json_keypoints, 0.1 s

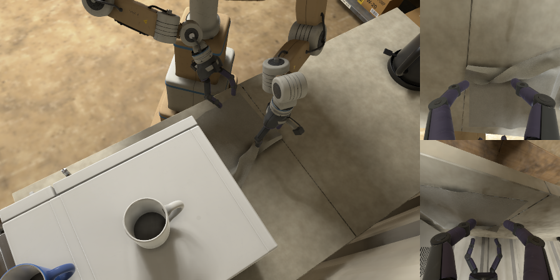R 294 153 936, 33 60 -73, -88 48 0, 50, tips 0 -33 146, 0 33 147. L 398 310 950, 4 1 -100, 84 -55 3, 77, tips 0 47 146, 0 -47 147. Camera 892 197 1837, -43 -6 -90, -24 97 5
{"right": {"points": [254.9, 81.3, 1023.6, 324.7, 136.2, 935.8, 263.8, 169.7, 935.8], "thumb": [0.0, -33.4, 145.6], "index": [0.0, 32.7, 146.7]}, "left": {"points": [393.4, 308.8, 1070.3, 438.6, 283.4, 951.6, 357.3, 336.4, 949.1], "thumb": [0.0, 47.0, 146.3], "index": [0.0, -46.8, 146.7]}}

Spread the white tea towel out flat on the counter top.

{"right": {"points": [252.3, 84.1, 1011.3, 321.9, 139.7, 923.7, 260.8, 172.4, 923.3], "thumb": [0.0, -33.5, 145.6], "index": [0.0, 32.6, 146.6]}, "left": {"points": [388.3, 311.1, 1053.6, 432.1, 287.0, 934.2, 348.3, 336.0, 933.1], "thumb": [0.0, 47.2, 146.3], "index": [0.0, -46.8, 147.3]}}
